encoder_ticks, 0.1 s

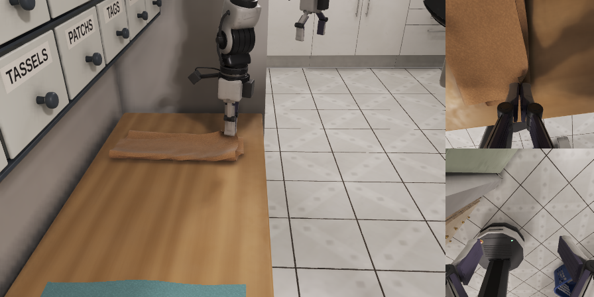R joints 117 0 68 0 -49 0, 679 -249 999, 0 0 -100, 0 -100 0, 96. L joints 116 -6 100 -3 -14 39, 545 221 888, 3 6 -100, 52 -85 -3, 2. Torso joints 749. Camera -99 808 1326, 66 -57 -49, -66 -75 -2
3377,2048,2822,2048,1494,2048,96,3372,1975,3190,2019,1885,2497,2,749

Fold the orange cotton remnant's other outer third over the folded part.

3376,2049,2820,2048,1494,2048,96,3362,1988,3197,2112,1893,2357,1,749
